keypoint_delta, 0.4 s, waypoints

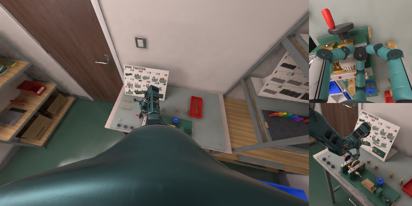R -67 796 380, 0 100 0, 81 0 59, 27, tips 0 -22 153, 19 11 153, -19 11 153. Base. Camera 919, 0 87 50, 100 0 0

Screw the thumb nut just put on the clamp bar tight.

R501500500514500512484500488t500528484i467481475m533481476 B500500500
